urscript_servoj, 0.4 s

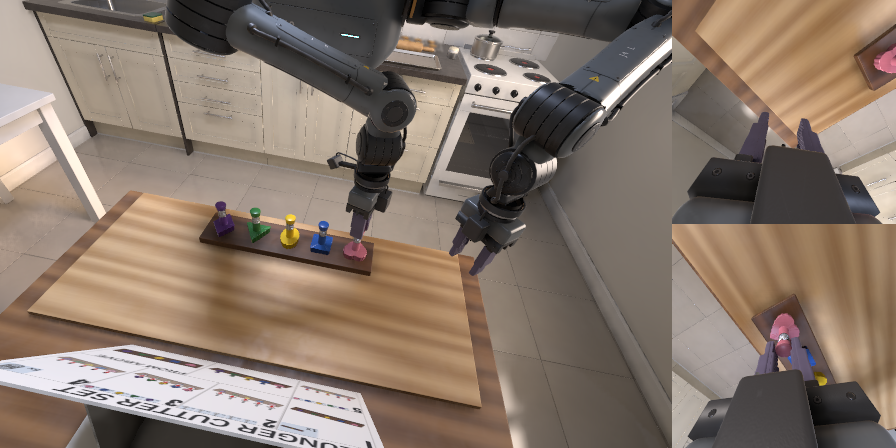R joints 88 -19 -111 86 -70 -1 123, 308 158 113, 0 0 -100, 95 -30 0, 22. L joints 107 68 -126 118 -69 -4 88, 381 370 158, 0 0 -100, -76 -65 0, 42. Torso joints 619. Base. Camera 828 133 604, -73 -4 -69, -16 98 11
servoj([1.5333, -0.3395, -1.9367, 1.4954, -1.2148, -0.0119, 2.1412]) # right
rq_move(195) # right
servoj([1.8655, 1.1927, -2.1990, 2.0662, -1.2088, -0.0688, 1.5280]) # left
rq_move(140) # left
set_torso([0.619])
set_base([0.000, 0.000, 0.0000])

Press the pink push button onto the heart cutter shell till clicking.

servoj([1.5145, -0.3450, -1.9536, 1.4791, -1.2020, -0.0234, 2.1315]) # right
rq_move(220) # right
servoj([1.8657, 1.1935, -2.1993, 2.0670, -1.2094, -0.0689, 1.5280]) # left
